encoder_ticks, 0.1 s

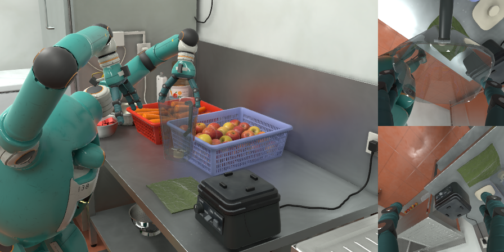R joints 153 53 -71 117 122 -94 5, 305 -16 403, 34 2 -94, -9 100 -1, 126, tips 0 -75 146, 12 74 147, -12 74 147. L joints 111 102 -59 108 -46 102 36, 364 304 354, -5 -33 -94, 99 -14 -1, 126, tips 0 76 145, 12 -72 146, -12 -72 146. Torso joints 434. Camera 808 -1121 782, -26 91 -33, 96 28 1
3786,2651,1243,3374,3440,975,2109,126,0,-75,146,12,74,147,-12,74,147,3314,3214,1378,3279,1526,3206,2458,126,0,76,145,12,-72,146,-12,-72,146,434

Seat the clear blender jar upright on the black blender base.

3787,2653,1244,3375,3441,975,2109,126,0,-75,146,12,74,147,-12,74,147,3398,3123,1333,3217,1490,3204,2575,116,0,38,152,12,-43,152,-12,-42,152,433
